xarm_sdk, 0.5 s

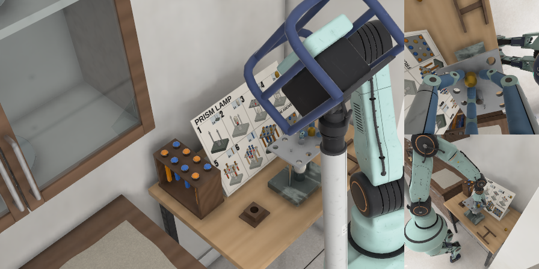R 346 -137 979, 0 0 -100, -73 69 0, 32, tips 0 -24 147, 21 12 147, -21 12 147. Base. Camera -539 819 2231, 61 -38 -70, -59 -80 -9
arm.set_servo_cartesian([345.9, -136.6, 978.6, 179.9, 0.1, -133.3])
arm.set_gripper_position(193)
arm.move_thumb(0.0, -23.9, 146.6)
arm.move_index(20.9, 12.5, 146.9)
arm.move_middle(-21.0, 11.7, 146.7)
base.move(0.0, 0.0, 0.0)

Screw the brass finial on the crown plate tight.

arm.set_servo_cartesian([347.4, -137.6, 978.7, 179.9, 0.1, -134.9])
arm.set_gripper_position(37)
arm.move_thumb(0.0, -14.8, 146.7)
arm.move_index(12.2, 7.3, 147.1)
arm.move_middle(-15.0, 8.4, 146.8)
